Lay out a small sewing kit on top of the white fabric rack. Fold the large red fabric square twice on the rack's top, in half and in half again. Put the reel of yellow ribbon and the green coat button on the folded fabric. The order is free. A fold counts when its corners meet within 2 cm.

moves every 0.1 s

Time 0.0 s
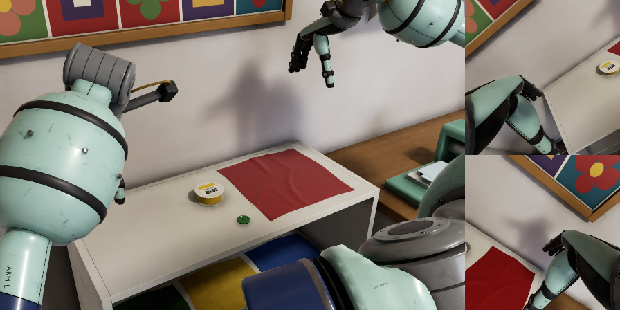C529 R542577480500600500449500586096t515488623i521606624m504606625r487607622e633560455 L451590395499600500551500414096t515512623i521394624m504394625r487393622e454583301

R501499498 L501500498
R501499498 Lm500502500
Li498500500m500519499r500511501
Li496500500m500544485r500542494
L501499499i495500500m501554462r502563467
Lm502539457r503549448
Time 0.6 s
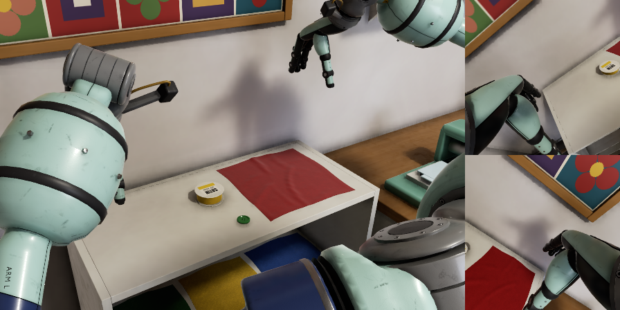C529 R542577480500600500449500586096t515488623i521606624m504606625r487607622e633560455 L451590395500600500551500414080t515512623i517394624m505440608r488439612e454583301

Li498500500m502516470r502521457
Lm501504488r501502478
Lm500501494r500500492
Lm500500496
Rm500498500 Lm500500497
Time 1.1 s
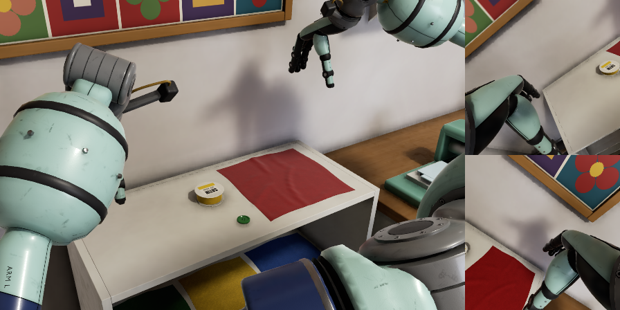C529 R542577480500600500449500586096t515488623i521606624m504606625r487607622e633560455 L451590395500600500551500414072t515512623i515394624m506456576r490460566e454583301

Ri498500500m500481499r500489501
Ri496500500m500456485r500458494
Ri495500500m502446462r502437467
Rm502460457r503451448
Ri498500500m502484470r502480459
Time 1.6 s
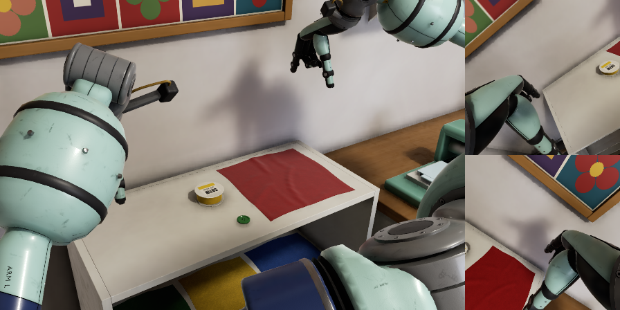C529 R542577480500600500449500586076t515488623i517605624m505552598r489549601e633560455 L452590395500600500551500414072t515512623i515394624m506456575r490460566e454583301

Rr501497481
Rm500499494r500499493
Ri500499500m500500496r500500494
R502503498t500503501i500496501r500501496 L506501503t500496501i500503501
R504508498t500507501i500493501 L514505511t500493502i500507502
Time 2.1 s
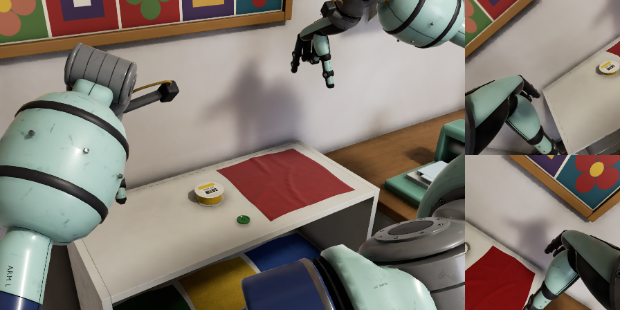C529 R542578480500600500449500586070t515488623i515603624m506544575r490540566e633561455 L452591396500600500551500414070t515511623i515395624m506456575r490460566e454584302

R507512498t500510501i500492501 L524510519t500491501i500509501
R509516498t500511500i500491500 L531513526t500490500i500510500
R510520498t500510500i500490500 L535515531t500489500i500510500
R510522497500501500500t500510500i500490500 L537515532500501500500t500490500i500510500
R511524496t500510500i500490500 L537515531t500490500i500510500
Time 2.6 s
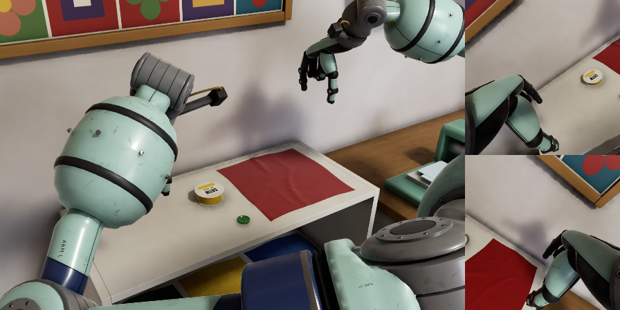C529 R546588480500600500449500586046t515505624i516588625m506544575r490540566e639566455 L469598411500600500550500414046t515495625i515412625m506456575r490460566e456591321

R512525496t500511500i500490500 L537516531t500489500i500510500
R512526497t500504500i500495500 L538516532t500490500i500505500
R512525497t500503500i500495500 L538516532t500497500i500505500
R513525497500501500500t500503500 L538516532t500498500
R513526496 L538516532i500503500
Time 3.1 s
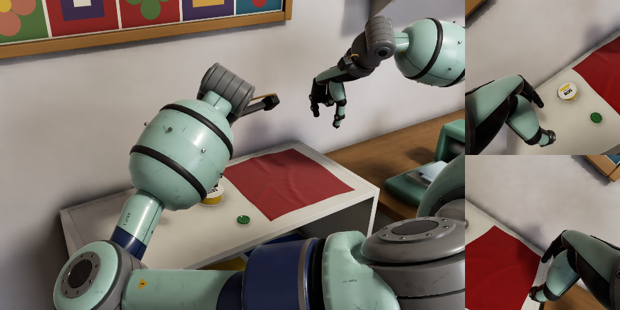C529 R552603479500600500450500587032t515514624i516577625m506544575r490540566e647573454 L490607429500600500550500413030t515485625i515422625m506456575r490460566e465598343

R512525496t499500500 L537516532500501500500t501488498i501513498m500500498r500499498
R511523497t500507499i500492499m500500498r500500499 L537516532t500499500i500501500m500500499r500499500e524505536
R510521497t500501500i499500500m500500499r500499500 L536515530m500500501r500500501e524503533
R508519497t501504500i500497500r500499500 L534514529i499494501m500500501
R507515498500501500500t500499501i500504501m500500501r500500501 L530513525501501500500
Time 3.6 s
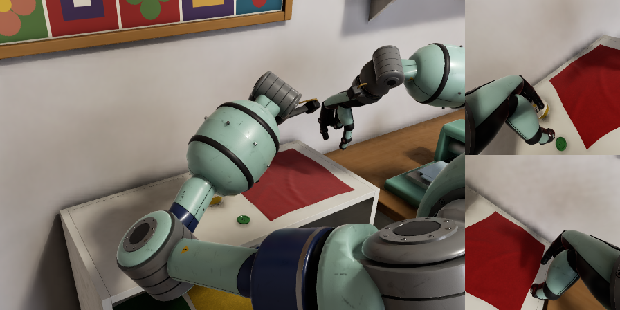C529 R558616477500600500450500587026t515518624i515574625m506544573r490540566e654579452 L510616447500600499549499413027t515482625i515425625m506456574r490460566e478600362

R506512498t500499500 L524510519
R504507497 L515505510
L506501503
hold
hold
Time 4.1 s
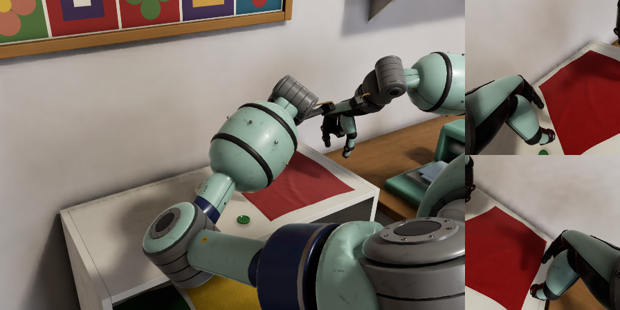C529 R559619477500600500451500587028t515517624i515577626m506544574r490540566e656581452 L517620453500600500549500413028t515483625i515424626m506456574r490460566e484601367

hold
R501499499
hold
R502498498 L502498498
hold
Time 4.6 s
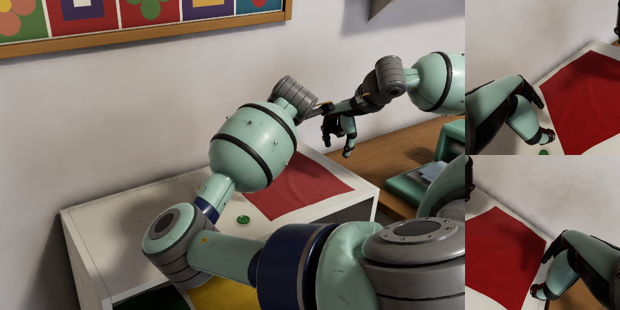C529 R560619477500600500451500587028t515517624i515577626m506544574r490540566e656581452 L517619453500600500549500413028t515483625i515424626m506456574r490460566e484601367

hold
hold
R497506505 L498506504
R493514511 L494514511
R490520516 L492520517
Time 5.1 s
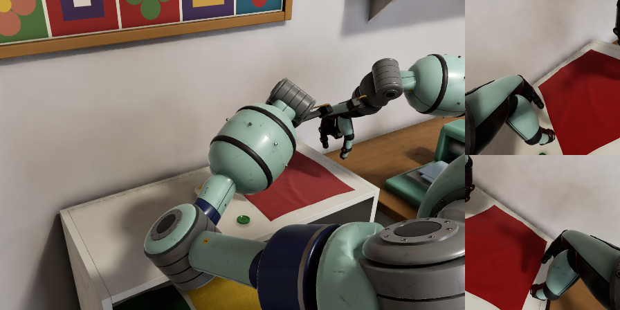C529 R559621479500600500451500587028t515517624i515577626m506544574r490540566e655582452 L516621454500600500549500413028t515483625i515424626m506456574r490460566e485602367

R488523519 L491523519
R488523518 L491523518
R490519515 L492519515
R493515510 L495514510
R496513505 L498512505
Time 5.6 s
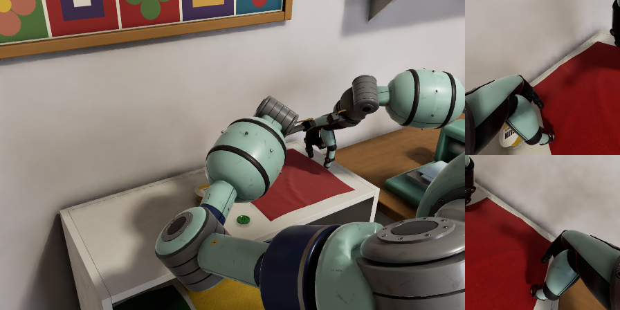C529 R552634489500600500451500587028t515517624i515577626m506544574r490540567e648587452 L511634465500600499549499413028t515483625i515424626m506456574r490460566e488605369

R499511502500500500500 L500510502
R500509501 L500509500
R500508500 L500508499
R501508498 L501508498
R501504498
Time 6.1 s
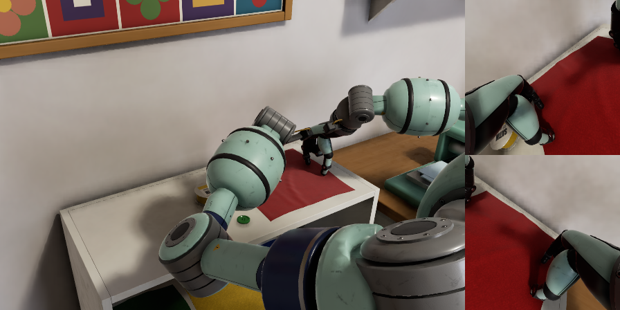C529 R552639490500600500451500587028t515517624i515576626m506544574r490540567e647589452 L510639466500600500549500413028t515483625i515424625m506456574r490460566e489607368

R501503498 L501504498
R500503499499500500500
Ri500499499
R501503498t500502500i500497499 Lt500496500i500502500
R501502498t500505500i500495500 L501502498t500493500i500505500e502496504
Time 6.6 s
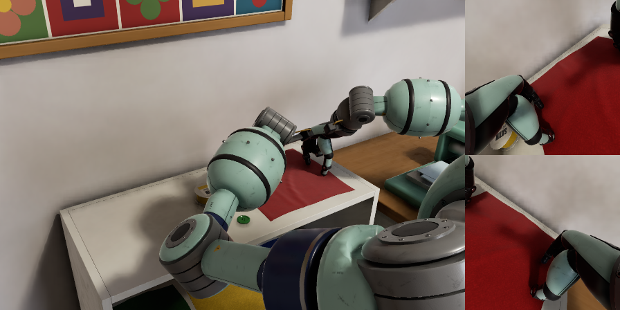C529 R552639490500600500451500587027t515518624i515576625m506544574r490540567e647589451 L510639466500600501549501413028t515483625i515424625m506456574r490460566e489607368

R501501499 L501501498
Rt500504500i500496500 L500501499t500494500i500506500
Rt500504500i500495500 Lt500495500i500506500
Lt500495500i500506500
Rt500504500i500495500 Lt500495500i500506500
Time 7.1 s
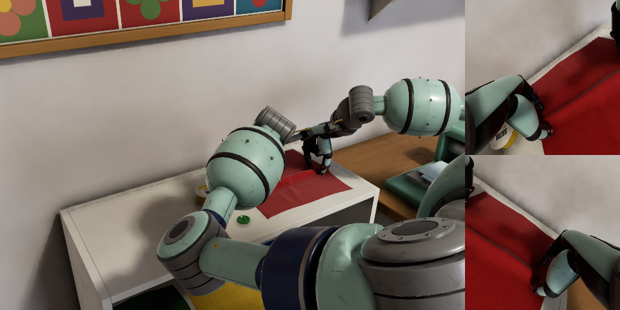C529 R552639490500600500451500587020t515523624i515572625m506544574r490540567e647589451 L510639466500600500549501413017t515475625i515428626m506457574r490460566e488606368

Rt500504500i500495500 Lt500495500i500507500
Ri500494500 Lt500495500i501507500
Rt500504500i500494500 Lt500495500i501508500
Rt500504500i500493499 Lt500495499i501509499
Rt500504500i501492499 Lt500495500i501509499
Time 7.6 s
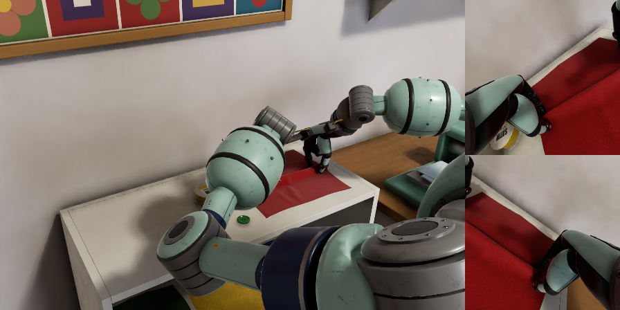C529 R552639491500600500451499587011t515529624i515566626m506544574r490540567e647589451 L510638466500600501549501413004t515466625i515437626m506457574r490460566e488606368

Rt500504500 Lt500496500i501508499
Ri501495500 Lt500496500i501506500
Rt500504500i500496500 Lt500495500i501506500
Rt500504500i500496500 Lt500495500i501506500
Rt500504500i500495500 Lt500495500i501507499
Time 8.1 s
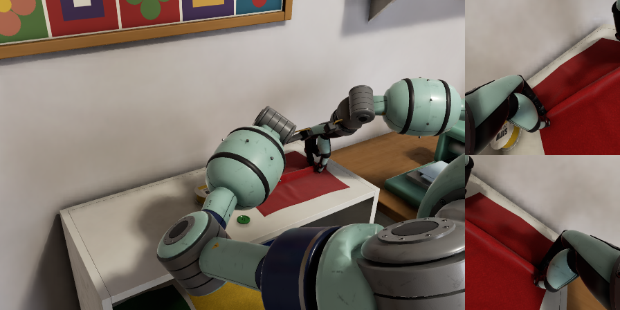C529 R552639490500600500451500587002t515534624i516559626m506544574r490540567e647589451 L510638466500600500549501413000t515460625i516445626m506456574r490460566e488606368

Rt500504500i501495500 Lt500493500i501508498
Rt500504500i501494500 Lt500496498i501506498
Rt500504500i501493499 Lt500492496i501511496m500500498r500500498
R501501498t500505500i501492498 L501501498t501485495i503517494m500500497r500500497
R501496497t500505500i501493498 L501496498m500500497r500500497
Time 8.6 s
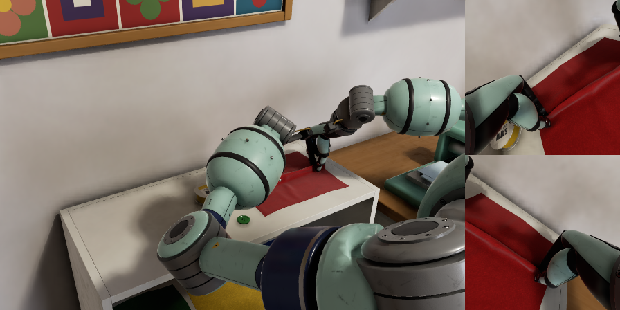C529 R552639490500600500451500587000t515539625i516554626m506544574r490540567e647589452 L510638466500600500549500413000t515462626i517448626m506456572r490460565e488606368

R501489497t500507500i501496499 L502489498i502514495m500500497r500500497
R501480498t500505498i501495498r500500499 L502480498t500484495m500500497r500500497
R502473498t500510496i501489496m500500498r500500498 L502473497m500500497r500500497
R502467497t501513495i502485495m500500497r500500497 L502467497m500500497r500500497
R502464496m500500497r500500497 L502463497m500500497r500499497
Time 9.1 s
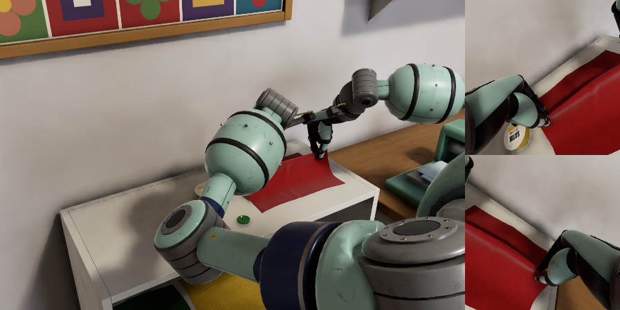C529 R552628490500600500451500587000t515539625i516553626m506544572r490540565e648584453 L511627465500600500549500413000t516460626i519448626m506456568r490460560e488601370

R503461496m500500497r500500497 L503461496m500500497r500499497
R504461494t501515495m500500497r500500497 L504461493m500500497
R508467486m500500497r500500497 L508467486r500499498e498485505
R512475478m500500497r500500497 L512475479m500499498e497491501
R515485473m500500497r500501497 L516484474r500499499e497499498
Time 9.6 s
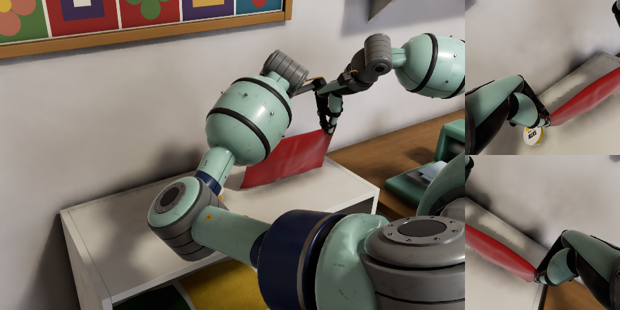C529 R555610484500600500451500587000t515538626i517552626m506544568r490540560e651576453 L514609460500600500549500413000t516460626i519448626m506456563r490458556e486594372

R517493471m500500497r500501497 L518493471r500499500
R516497473m500500497 L516498472r500499500
R514497476r500501499 L514497476
R511498481m500501498r500501499 L511497482e498500498
R508499486r500501499 L508499486e496496498
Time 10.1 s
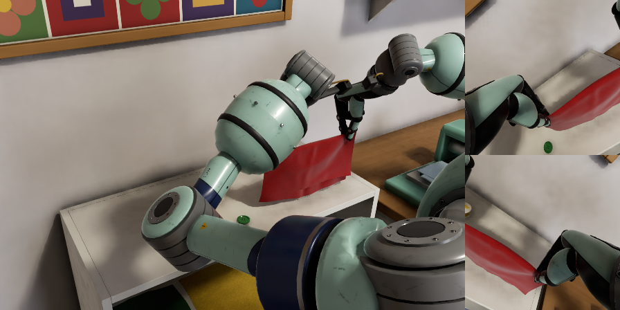C529 R563608471500600500451500587000t515538626i517552626m506544563r490542556e658575452 L521607446500600500549500413000t516460626i519448626m506455563r490457556e484596369

R504499492r500501499 L505499492
hold
hold
hold
hold
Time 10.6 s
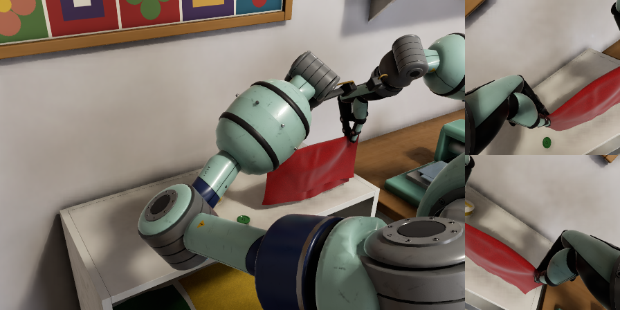C529 R564608469500600500451500587000t515538626i517552626m506545563r490543556e659575452 L522607445500600500549500413000t516460626i519448626m506455563r490457556e483595369

R501499498
hold
hold
hold
hold
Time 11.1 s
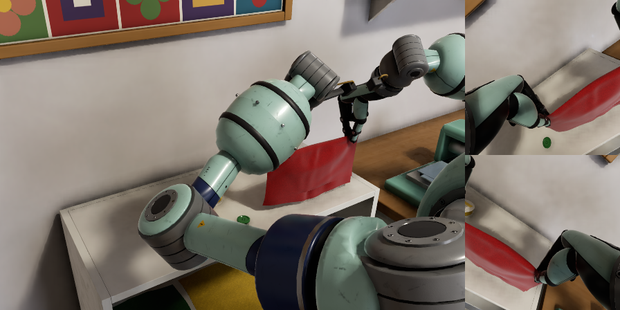C529 R564608469500600500451500587000t515538626i517552626m506545563r490543556e659575452 L522607445500600500549500413000t516460626i519448626m506455563r490457556e483595369

hold
hold
hold
hold
hold
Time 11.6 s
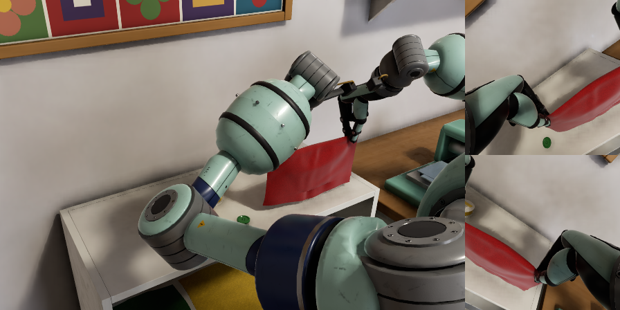C529 R564608469500600500451500587000t515538626i517552626m506545563r490543556e659575452 L522607445500600500549500413000t516460626i519448626m506455563r490457556e483595369

hold
hold
hold
hold
hold
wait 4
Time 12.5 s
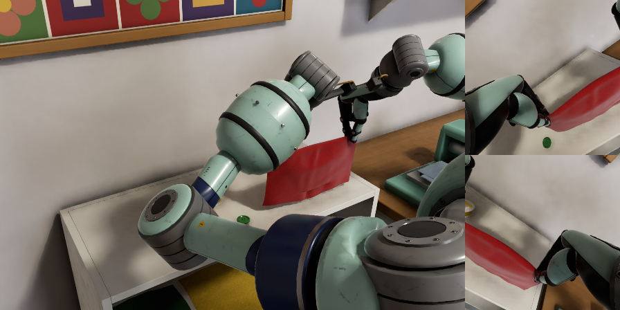C529 R564608469500600500451500587000t515538626i517552626m506545563r490543556e659575452 L522607445500600500549500413000t516460626i519448626m506455563r490457556e483595369

hold
hold
hold
hold
hold
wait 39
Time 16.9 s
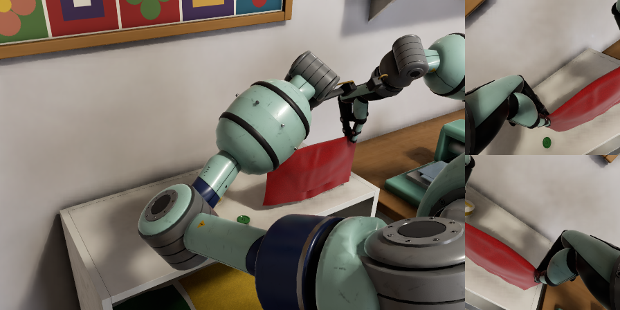C529 R564608469500600500451500587000t515538626i517552626m506545563r490543556e659575452 L522607445500600500549500413000t516460626i519448626m506455563r490457556e483595369

hold
hold
hold
hold
hold
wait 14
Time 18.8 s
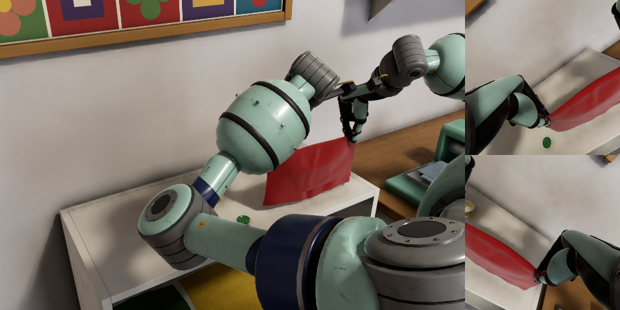C529 R564608469500600500451500587000t515538626i517552626m506545563r490543556e659575452 L522607445500600500549500413000t516460626i519448626m506455563r490457556e483595369

hold
hold
hold
hold
hold
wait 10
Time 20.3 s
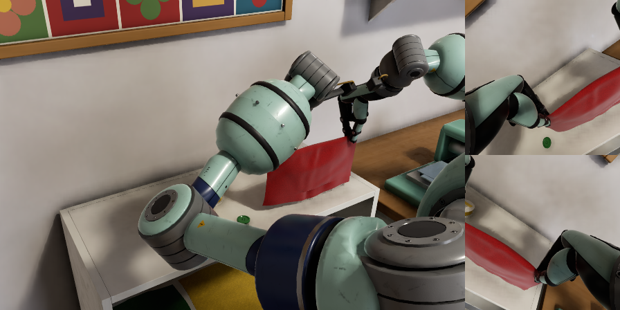C529 R564608469500600500451500587000t515538626i517552626m506545563r490543556e659575452 L522607445500600500549500413000t516460626i519448626m506455563r490457556e483595369

hold
hold
hold
hold
hold
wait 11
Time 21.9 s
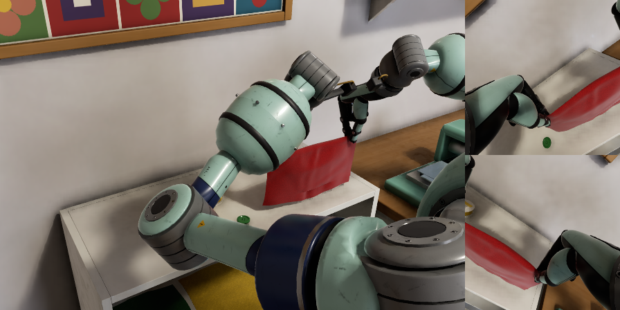C529 R564608469500600500451500587000t515538626i517552626m506545563r490543556e659575452 L522607445500600500549500413000t516460626i519448626m506455563r490457556e483595369

hold
hold
hold
hold
hold
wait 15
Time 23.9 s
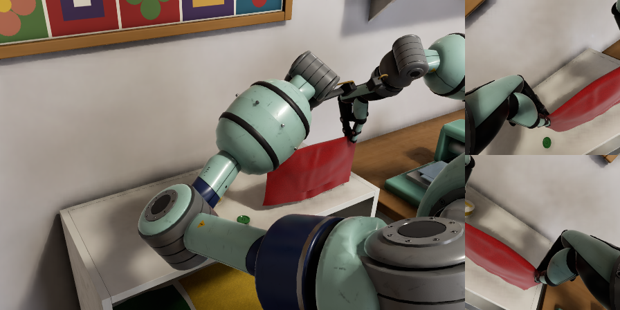C529 R564608469500600500451500587000t515538626i517552626m506545563r490543556e659575452 L522607445500600500549500413000t516460626i519448626m506455563r490457556e483595369

hold
hold
hold
hold
hold
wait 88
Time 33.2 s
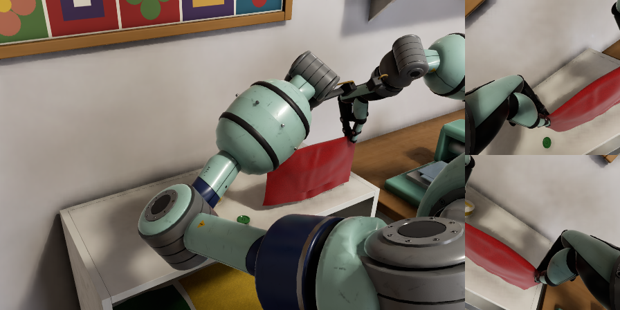C529 R564608469500600500451500587000t515538625i517552626m506545563r490543556e659575452 L522607445500600500549500413000t516460626i519448626m506455563r490457556e483595369

hold
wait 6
R498501502498500499500 L499502502498500498500
R496504506496500497500 L496504506496500497500
R494507510494500496500 L494507510494500496500
R492509514492500496500 L493509513492500495500
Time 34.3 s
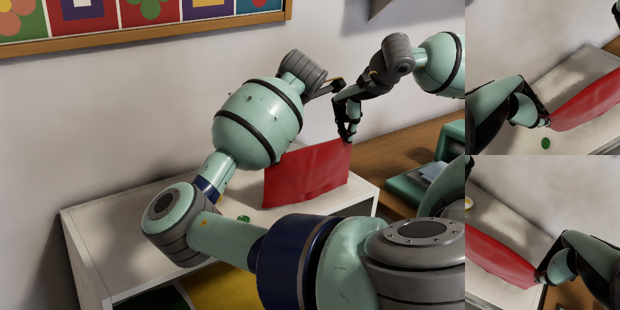C529 R562610472504600494451507587000t515538625i517552626m506545563r490543556e656576453 L521609447504600494549493413000t516460626i519448626m506455563r490457556e484595370

R491511516490500495500 L491511516490500495500e506489510
R490512518490500494500 L490512518490500494500e505483511
R490515518492500495500 L489514518493499495500e505484510
R490517517495500497500 L489517517496499497500e506488509
R490520516498500499500 L490520516498500499500e509496509
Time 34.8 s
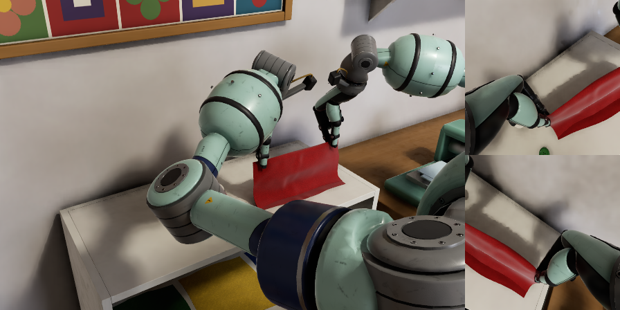C529 R556619482513596477453526584000t515538625i517552626m506545563r490543556e645577454 L515618458513597477548474416000t515460626i519448626m506455563r490457556e486588374

R490521517 L491521516e512501510
R491522517 L491521516
R491521516 L490520516
R491518514 L492519514
R492515512 L493515511
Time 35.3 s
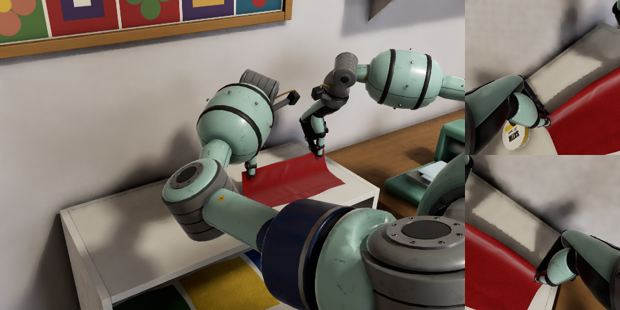C529 R551631492513596477453526584000t515538625i517552626m506545563r490543556e637581454 L509630468513596477547474416000t515460626i519448626m506455563r490457556e490590377

R493512511 L494512510
R495510510 L494511509
R495508508 L495509508
R496507507 L496506506
R498503503 L498502502
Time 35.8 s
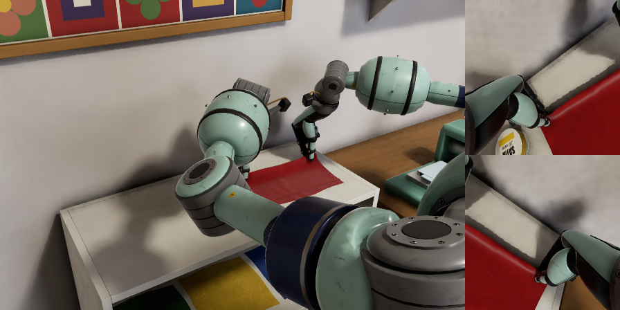C529 R548636497513597477453526584000t515538625i517552626m506545563r490543556e631583453 L506635473513597477548474416000t515460626i519448626m506455563r490457556e495590380

L501500499
hold
hold
hold
hold
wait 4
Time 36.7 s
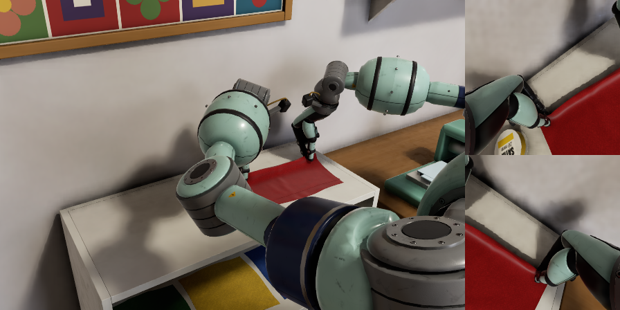C529 R548636498513597477453526584000t515538625i517552626m506545563r490543556e631584453 L506635474512597478548474416000t515460626i519448626m506455563r490457556e495590380

hold
hold
hold
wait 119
Rt501511496i501491497m500500501r500500501 Lt500489496i500511496m500500501r500500501
Rt501497499i500506500m500499505r500498505 Lt500503499i498495500m500501505r500502504
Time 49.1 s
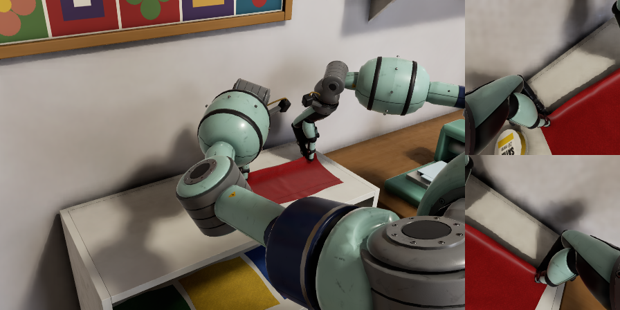C529 R548636498513597477453526584000t515538625i516552626m506545563r490543556e631584453 L506635474512597478548474416000t515461626i518448626m506455563r490457557e495590380

Rt501483499i499520500m500500506r500500507 Lt500517499i497481500m500500506r500500506
Rt500480499i498524500m500498508r500498508 Lt500520499i497476500m500501508r500502508
Ri499521499m500499507r500499505 Lt500518499i498483498m500500507r500502506
Ri499509499m500499504r500499503 Li499490499m500500502
Rm500501502 Lm500500502
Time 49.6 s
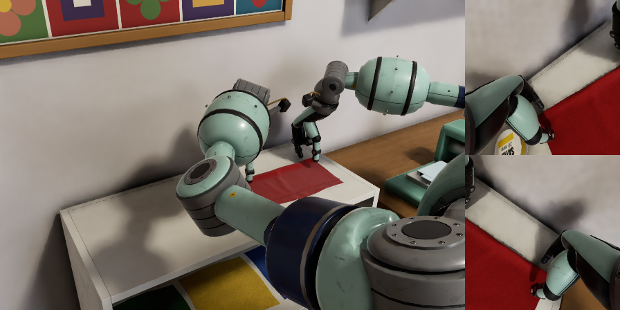C529 R548636498513597477453526584027t515518624i515577626m506543573r490541565e631584453 L506635474512597478548474416026t515482624i515426625m506456573r490460565e495590380

Lt500501500i500498500
hold
hold
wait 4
R500494500 L500493499
R499487501 L499485501
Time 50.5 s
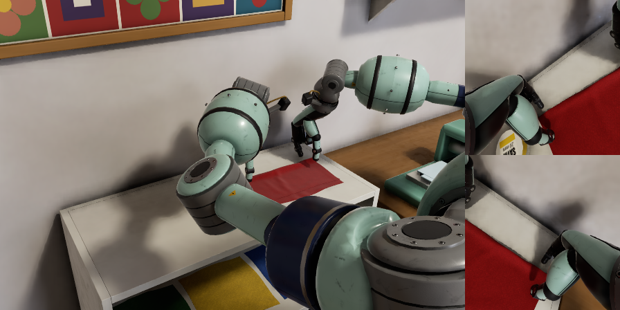C529 R547635498513597477453526584028t515517624i515576626m506544574r490541566e631583453 L506635474512597478548474416028t515483624i515424625m506457574r490460566e495589380

R502481501 L501481501500502500500
R508479500501499501500 L503483499501504500500
R518481496502496502500 L505487497502508500500
R530483492503494503500 L507491495503513499500
R539484489504493504500 L510494494504516499500
